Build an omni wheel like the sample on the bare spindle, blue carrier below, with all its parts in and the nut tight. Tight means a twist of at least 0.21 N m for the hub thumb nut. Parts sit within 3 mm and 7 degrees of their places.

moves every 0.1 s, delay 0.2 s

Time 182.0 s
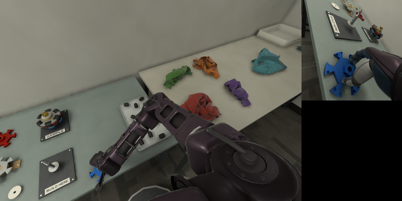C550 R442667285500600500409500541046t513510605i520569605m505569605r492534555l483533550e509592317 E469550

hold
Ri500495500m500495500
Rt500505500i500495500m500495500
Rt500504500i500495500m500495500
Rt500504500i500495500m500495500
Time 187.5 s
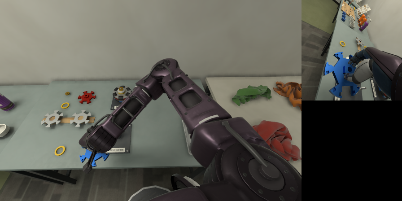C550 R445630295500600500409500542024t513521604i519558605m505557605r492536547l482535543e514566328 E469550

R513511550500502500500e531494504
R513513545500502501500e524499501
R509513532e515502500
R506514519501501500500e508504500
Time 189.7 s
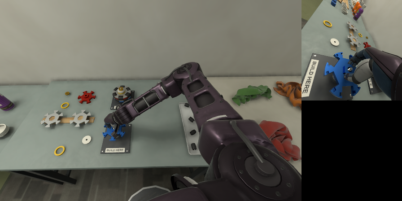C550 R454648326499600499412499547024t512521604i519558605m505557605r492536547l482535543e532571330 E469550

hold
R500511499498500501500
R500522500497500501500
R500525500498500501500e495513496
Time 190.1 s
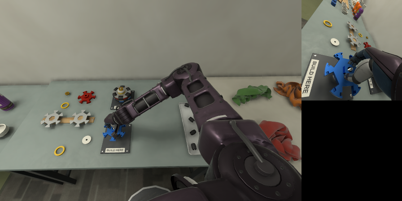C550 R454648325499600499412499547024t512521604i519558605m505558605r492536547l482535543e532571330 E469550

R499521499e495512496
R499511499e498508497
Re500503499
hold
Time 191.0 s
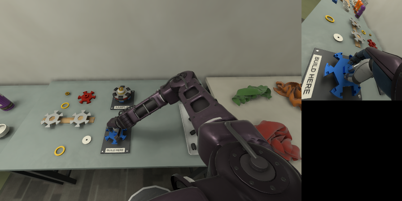C550 R453659326497600496412499547024t512521604i520557605m505558605r492536547l482535543e530578328 E469550

Rt500495500i499505500m500505500
Rt500489500i500511500m500511500r500500503l500499503
Rt501491500i501508500m500508500r500499503
Rt501495500i501504500m500504500r500499506l500498505
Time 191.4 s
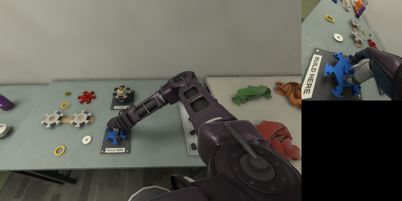C550 R454659326497600496412499547032t512517604i519562605m505562605r492536547l482535543e531578328 E469550

Rl500500503
Rt500501500
Rr500500502l500500501
R499499499l500500501
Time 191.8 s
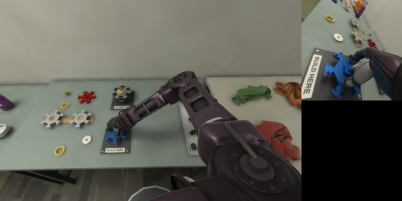C550 R454659326497600496412499547045t513510604i520568605m505568605r492534553l482534548e531578328 E469550

R500497500r500499502l501499502
R501491501
R504485504500501500500
R514482514500502500500
R525483524500503500500
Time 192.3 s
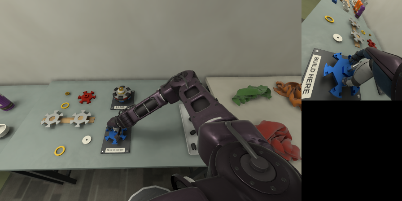C550 R454657326497600496412499547045t513511604i520568605m505568605r492534555l482533550e531576328 E469550

R534488531501503501500
R539492533501504501500
R541494533501506502500e534487497
R542495532502507502500
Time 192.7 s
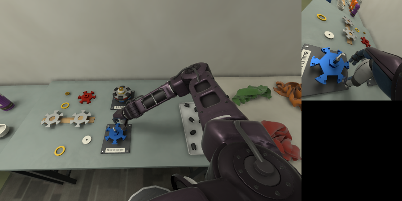C550 R463651336497600497413499550045t513511604i520568605m505568605r492533556l482533550e541570330 E469550

R544496531502507502500
R545497528502508501500
R545498525502509502500
R547498525503509502500
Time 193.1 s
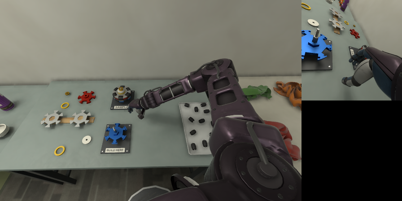C550 R481649350493600500418495558045t513511604i520568605m505568605r492533556l482533550e556566327 E469550

R548499524503509502500
R548500523503510502500
R550500521504511502500
R552499519504510501500
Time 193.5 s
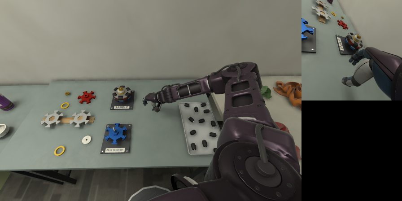C550 R501648361491599504427490568045t513511604i520568605m505568605r492533556l482533550e569565322 E469550

R552499517503510501500
R551500516503510502500
R553502515504510502500
R554503513504510501500
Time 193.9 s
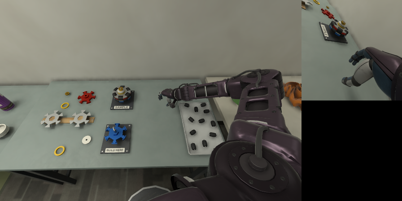C550 R522648371489599510438485577045t513511604i520568605m505568605r492533556l482533550e580565314 E469550

R552503511503509501500
R551503510503509501500
R549504507503508501500
R548506505503507500500
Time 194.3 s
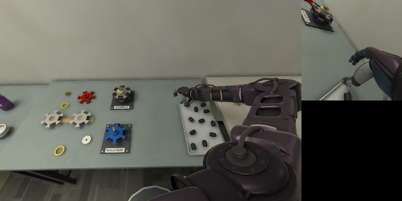C550 R545649377489598517450480584044t513511604i520568605m505568605r492533556l482533550e588568307 E469550

R548508503503506500500
R550510502502506500500
R550512500502506500500e500520489
R545514498502504500500e496523493
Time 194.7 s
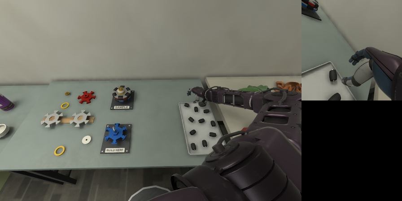C550 R566652380489597521459476588044t513511604i520568605m505568605r492533556l482533550e592573300 E469550

R534517496501503500500
R518516498
R506511499
R501504499
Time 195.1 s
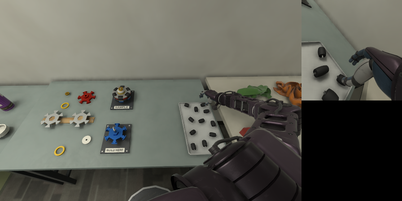C550 R586659380490597524465474590044t513511604i520568605m505568605r492533556l482533550e589583298 E469550

hold
hold
hold
hold
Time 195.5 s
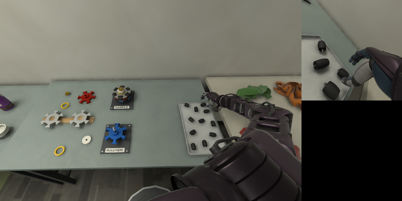C550 R587661380490597524465474590044t513511604i520568605m505568605r492533556l482533550e588584298 E469550

R498499499
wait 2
R499507499t500503500i500498500m500498500
R499515500t500505500
R499515500t501517497i500492499m500492498r500500498l500500499
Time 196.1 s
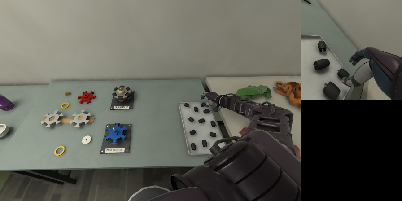C550 R587661380490597524465474590044t513511604i520568605m505568605r492533556l482533550e588584298 E469550

R499511499500501499500t500506499i500497499m500497499r499500500l499500500
R499506499t501517496i499490498m500491498r500500498l500500498
R499503499t499493501i500502500m500502501r500500501l500500501
Ri500503501
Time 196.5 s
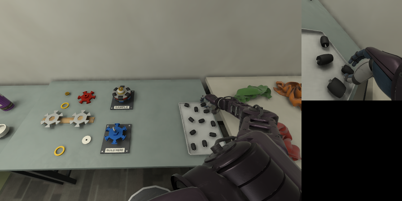C550 R587667380491597524466474590028t513522603i520562604m505562604r492533555l482533549e583591300 E469550

R499500499t499487502
Rt500494501
hold
R499500499500499500500
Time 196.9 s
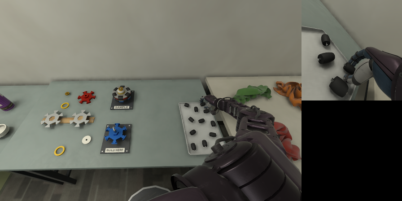C550 R587668380491597524466474590034t512517604i520563605m505563605r492533555l482533550e582592300 E469550

R499500501500498500500
R497499503500497500500t500497500
R497499503500497500500
Rt499498500
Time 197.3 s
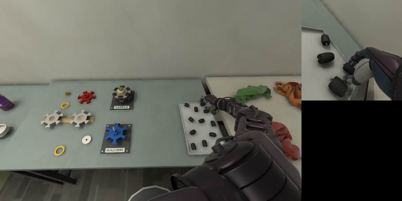C550 R587668380491597524464474590035t513516604i520564605m505564605r492533556l482533550e581592301 E469550

Rt499499501
hold
Rt499500501
hold
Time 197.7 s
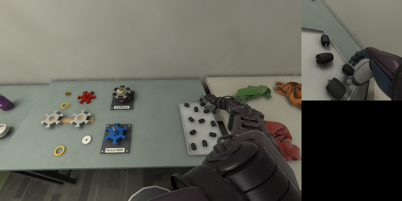C550 R587668381490597524462474589037t513514605i520564605m505564605r492533556l482533550e577593303 E469550

hold
Rt499506499i500495500m500496500
Rt500507499
Rm500496500
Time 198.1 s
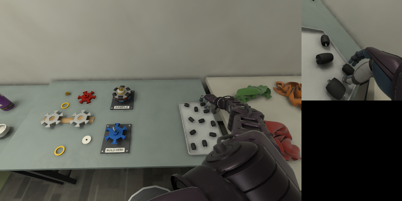C550 R587668381490597524462474589037t513514605i520564605m505564605r492533556l482533550e577593304 E469550

Rt500505500i500495500m500496500
Ri500495500m500496500
Rt500503500i500495500m500496500
Rm500496500
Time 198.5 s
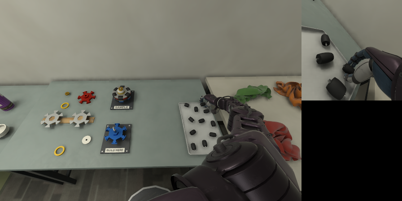C550 R587668381490597524462474589025t513521604i520558605m505559605r492533556l482533550e577593303 E469550

Rt500499500i500501500m500496500
Rt500502500i500498500m500499500
Rt501509498i500495499m500498499r500500499l500500499
Rt501515496i499492498m500496498r500500497l501500498
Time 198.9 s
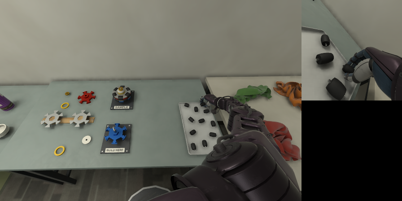C550 R587668381490597524462474589021t513522605i520556606m505555605r492533556l482533550e577593303 E469550

R498499498t501516495i499492497m500494497
Ri499491497m500493497l501500498
Rr500500498l500500498
Rr500500498
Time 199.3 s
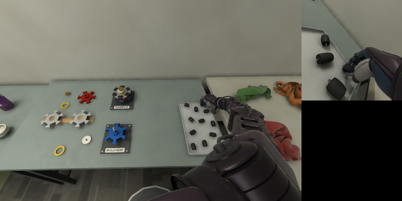C550 R587668381490597524462474589019t512524604i520555605m505555605r492533553l483533549e577593303 E469550

R499496499t502515496r500500498l500500498
R499490499
R499485499r500500498l500501498
R500484498
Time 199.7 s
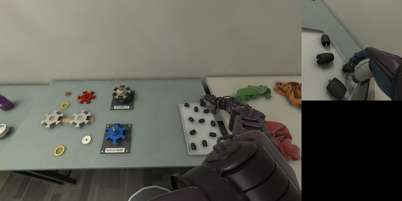C550 R587668381490597524462474589018t512524604i521554605m505555605r492533551l482533547e578593303 E469550

R499488498
Rr500501498l500501498
R498497499
hold
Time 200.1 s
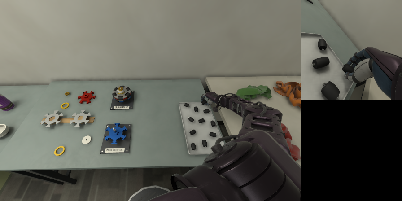C550 R587662381490597524462474589018t512524604i521554605m505555605r492533549l482534545e585587300 E469550

hold
Rr499501499
hold
R499499499
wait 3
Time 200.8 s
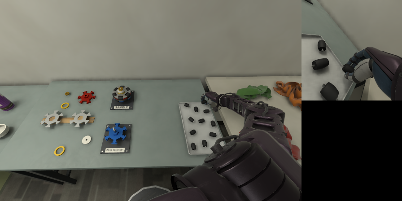C550 R587662381490597524462474589018t512524604i521554605m505555605r491535547l482535543e586586300 E469550

Rt503515496r500501500
hold
R495497499
R485493499500499500500
R472489499501497500500
R457488498501494499500
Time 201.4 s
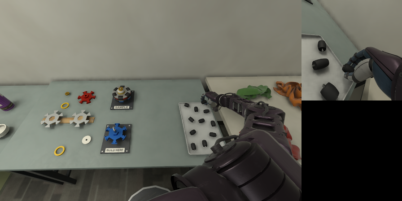C550 R586662381490597524462474589018t513524605i521555605m505555605r491536547l482535543e586586300 E469550

R447489497501492499500
R443491494502490499500
R443492492502488499500
R442492491502486499500
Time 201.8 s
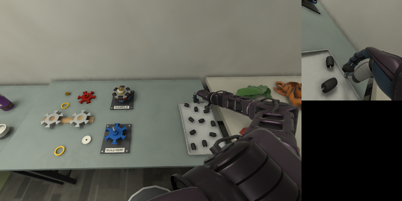C550 R570657381489596524455474586018t513524605i521555605m505555605r491536547l482535543e590580299 E469550

R444492490502485499500
R445493486502484499500
R445493482503483499500
R447494480503482500500
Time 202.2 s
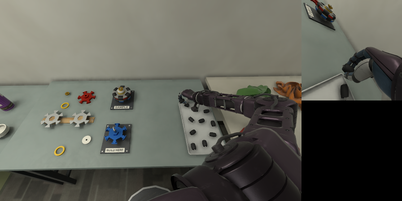C550 R546654377487596525439472575018t514524605i521555605m505555605r491536547l482535543e589578302 E469550

R447494478503481500500
R448495478503481500500
R449495477503481500500
R449495475503482500500
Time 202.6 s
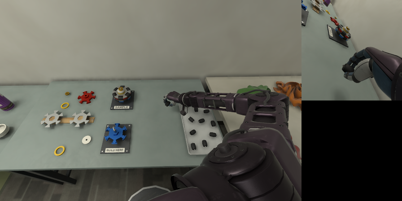C550 R524652369481595525422470555018t514524605i521555605m505555605r491536547l482535543e585577306 E469550

R450494472503482500500
R452495470503483500500
R454496468503483501500
R455498466503484501500
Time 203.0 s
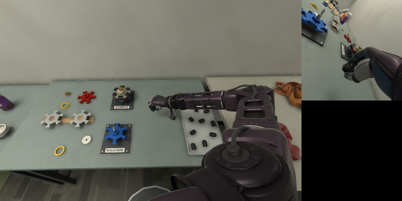C550 R500650356474594524409468528018t514524605i521555605m505555605r491536547l482535543e577577313 E469550

R456500465502486501500
R457501464502488501500
R460503463501489501500
R464506465501491500500t501515495i498491498m500494498
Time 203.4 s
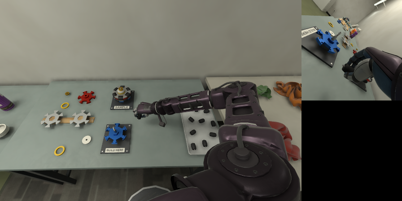C550 R481650342468592521406466506018t514524605i521555605m505555605r491536547l482535543e568579318 E469550

R471510470501494500500
R481513480501496500500
R491512488
R497506495
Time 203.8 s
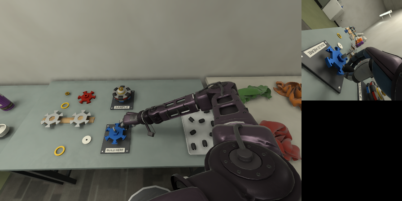C550 R467653328465592519406466494018t513524604i520555606m506555605r491536547l482535543e559584320 E469550

R499502498
hold
hold
R500502499499497500500
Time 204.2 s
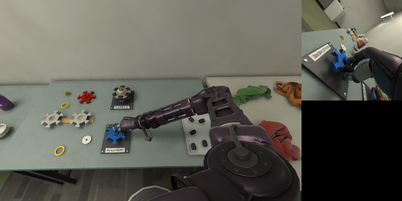C550 R466656327465592518406466494018t513524604i520555606m506555605r491536547l482535543e558586320 E469550

R502504499498495500500
R501505499
R500504499
R499502497498499499500
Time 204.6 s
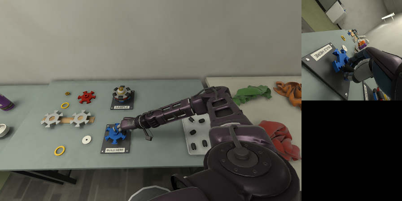C550 R466657326465592515407466490018t513524604i520555606m506555605r491536547l482535543e558587319 E469550

R500501496496499499500
R500502498494500500500
R500502500491500500500
R500503502489500499500
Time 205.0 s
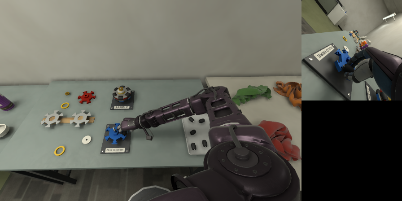C550 R466658326465593512406466490018t513524604i520555606m506555605r491536547l482535543e557587320 E469550

R499503503488500499500
R499504502492500500500
R499503501497500500500
hold
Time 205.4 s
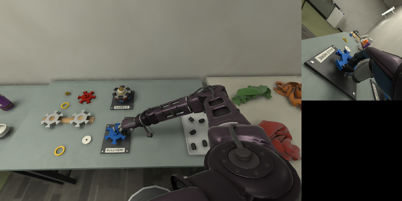C550 R466659326466594498406466496018t513524604i520555606m506555605r491536547l482535543e555586321 E469550

R500501499
hold
hold
Rt501511497i499493498m499495499
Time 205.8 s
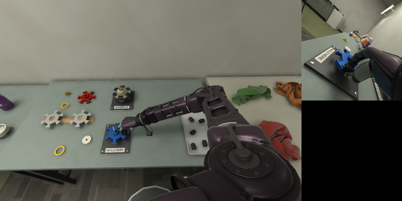C550 R466660326466594495406465496018t513524604i520555606m506555605r491536547l482535543e554587321 E469550

Rt500504499i500498499m500498499
R499500500t500499500i500501500m500501500
Rt500497500i500503500m501503500
R499499499t500495500i500505500m500505500
Rt500492500i500509500m500509500r500500501l500500502
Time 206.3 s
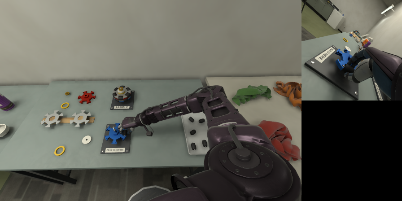C550 R466660327466594496406466496021t513522605i520556606m506556605r491536547l482535543e554587321 E469550

Ri500507500m500506500r500498505l500499503
Rt500496500i500504500r500499504l500498505
hold
Rr500500502l500500503
